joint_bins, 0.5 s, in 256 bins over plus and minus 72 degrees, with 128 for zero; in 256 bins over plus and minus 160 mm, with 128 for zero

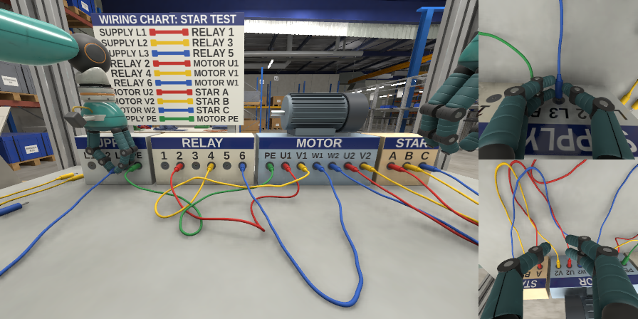R joints 82 92 -53 122 93 -84 -37, 441 -311 148, 23 0 -97, 1 100 0, 22, tips 0 -20 146, 12 19 147, -12 19 147. L joints 89 62 -67 74 88 -86 -59, 597 300 62, 7 0 -100, 2 100 0, 9, tips 0 14 145, 12 -12 146, -12 -11 146. Torso joints 451. Base. Head 0 15. Camera 199 0 183, 97 0 -26, 0 -100 0

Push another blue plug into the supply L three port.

128 128 128 128 128 128 128 45 128 128 128 128 128 128 128 128 128 126 132 129 136 125 133 131 23 128 129 128 128 127 128 128 127 128 128 128 128 128 128 128
